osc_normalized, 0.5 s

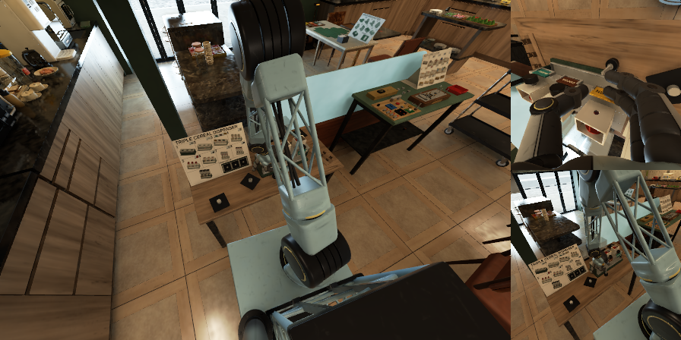R 584 -112 157, 17 -43 -89, -10 89 -45, 25, tips 0 -25 176, 30 23 178, 0 23 178, -30 125 157. Base. Camera 10 182 937, 57 -18 -80, -30 -96 0

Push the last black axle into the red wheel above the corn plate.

[0.007, -0.020, 0.010, 0.322, 0.032, -0.005, 0.66, 0.000, 0.000, 0.000, 0.000, 0.000, 0.000, 0.000, 0.000, 0.000, 0.000, 0.000, 0.000, 0.000, 0.000, 0.000]
